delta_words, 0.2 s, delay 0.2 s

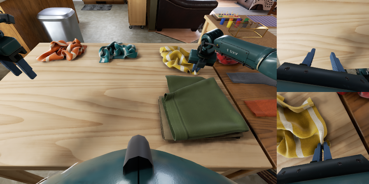R 301 440 557, 8 95 30, 96 0 -26, 7. L -371 279 335, 3 100 9, 96 0 -27, 50. Base. Head 0 48. Camera 1259, 0 74 67, 100 0 0

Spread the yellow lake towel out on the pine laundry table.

R left 2 down 4 tipnear 1 open 1 L away 1 B500500500 E500500
